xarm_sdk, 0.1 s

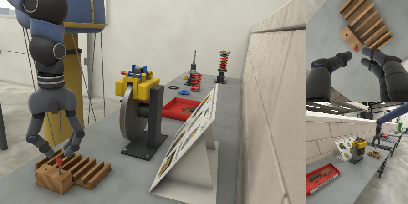R 837 -606 139, -1 3 -100, 47 88 2, 22, tips 0 -23 177, 15 21 178, -15 22 178. Base. Camera 1347 -891 463, -56 77 -31, 80 60 6
arm.set_servo_cartesian([837.2, -606.1, 138.5, 178.7, -1.6, 151.7])
arm.set_gripper_position(125)
arm.move_thumb(0.0, -23.5, 176.8)
arm.move_index(15.2, 21.4, 178.2)
arm.move_middle(-15.2, 21.6, 178.0)
base.move(0.0, 0.0, 0.0)

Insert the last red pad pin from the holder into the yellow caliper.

arm.set_servo_cartesian([837.5, -607.7, 116.7, 179.2, -2.6, 146.8])
arm.set_gripper_position(123)
arm.move_thumb(0.0, -23.2, 176.9)
arm.move_index(15.2, 21.1, 178.2)
arm.move_middle(-15.2, 21.9, 178.2)
base.move(-0.1, 0.0, 0.0)
